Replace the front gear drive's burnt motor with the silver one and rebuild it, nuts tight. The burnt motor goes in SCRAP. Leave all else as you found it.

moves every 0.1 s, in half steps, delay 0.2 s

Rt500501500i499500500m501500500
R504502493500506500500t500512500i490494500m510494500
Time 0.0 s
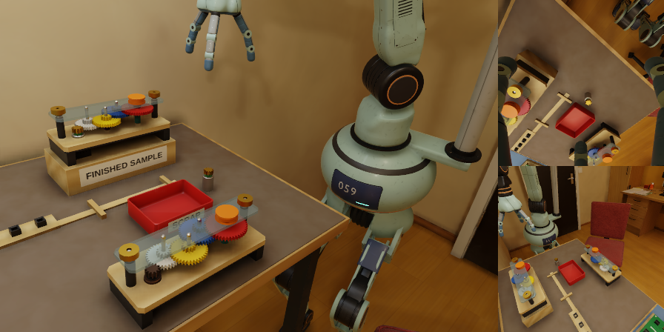C529 R484554466500600500580500440142t500418647i571541647m429541647e570477482

R511502478500514500500
R524504457500526500500t500510499i491495499m509495499
R536506433500540500500t500507499i491495499m509495499
R544508417500550500500t500506500i490495500m510495500
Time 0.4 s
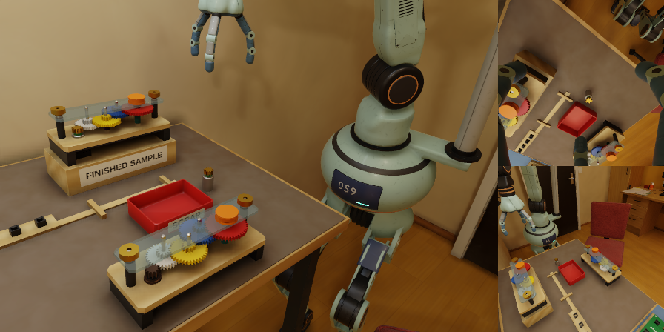C529 R486554463500600500575500434126t500429647i561535647m439535647e570477481

R547510411500554500500t500506500i490494500m510494500
R548510407500556500500t500506500i489494500m511494500
R548510407498558499500t500507500i490494500m510494500
R549510405498558499500t500508500i490494500m510494500
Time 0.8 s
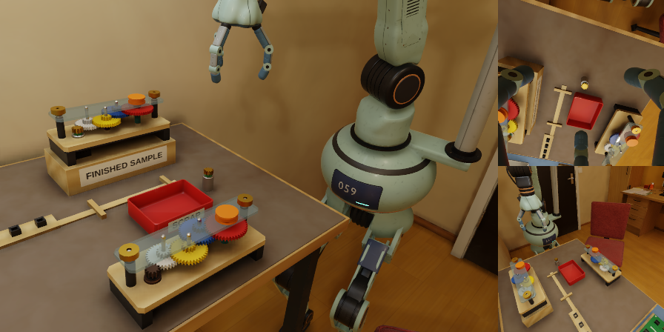C529 R495556445499600501546501411103t500437647i550529647m450529647e574476480

R548510407497556500500t500508500i490494500m510494500
R548510407497556500500t500509500i490494500m510494500
R548510407498558499500t500509500i490494500m510494500
R548510407498558499500t500511500i491495500m509495500
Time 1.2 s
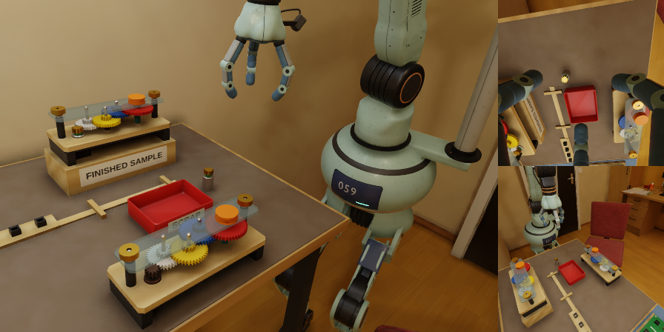C529 R506558425499600500505500400078t500447646i538522647m462522647e575477477

R548510407497558500500t500512500i496497500m504497500
R548510410497556500500t500512500i497498500m503498500
R548508407498556499500t500501500i498499500m502499500
R546510406498556499500t500512496i481489493m519489493
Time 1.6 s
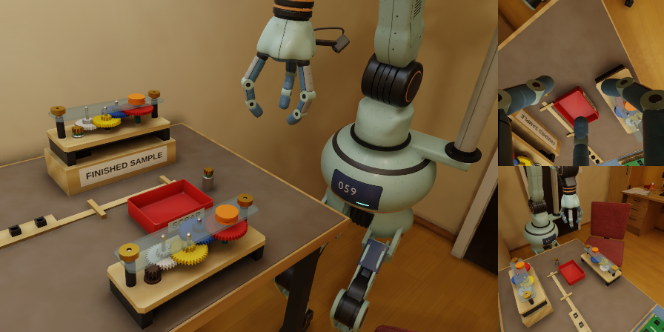C529 R517560404499600500462500407056t500460647i529517647m471517647e573479470

R547512408498558499500t500504500i499500500m501500500
R549510408498558499500t500514497i487492495m513492495
R548510407499556502500t500499502i509505503m491505503
R547510408499556502500i507504502m493504502
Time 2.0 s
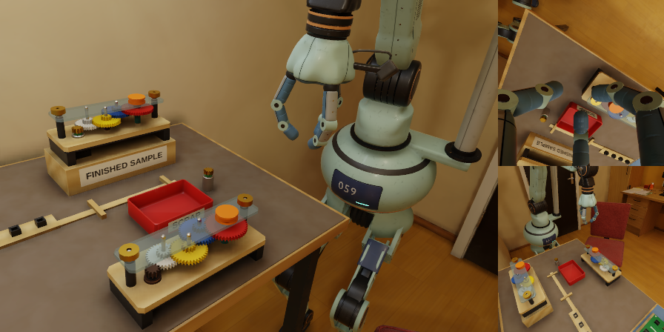C529 R528562384500600501427501432036t500469645i521512645m479512645e571484460

R543510413497554500500
R537508429498544499500
R525506453498530499500t500499500
R514502475497516500500
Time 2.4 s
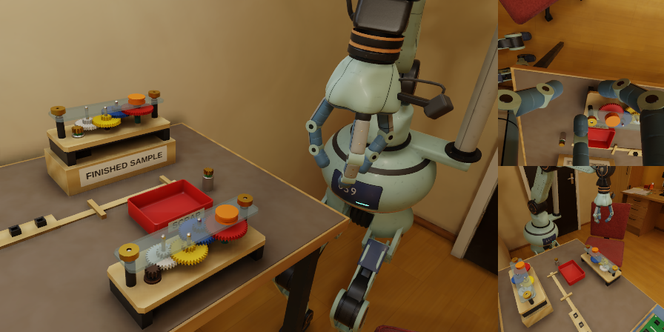C529 R538564365500600501406500466046t500469647i527515646m473515646e570492447

R505500491
hold
R497500500500500500500
hold
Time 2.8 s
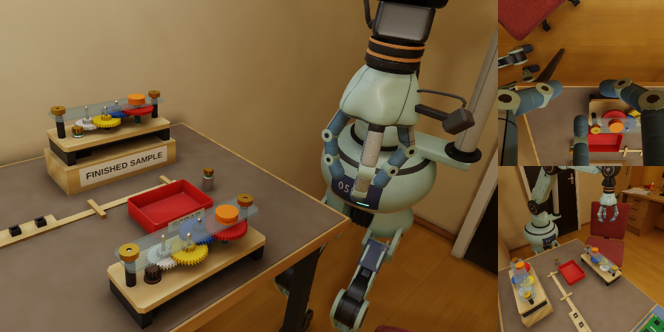C529 R541565360500600500403500476047t500468646i527516646m473516646e571496442

R500500500
R502496501
R500486500e502486501
R500472500e500472500
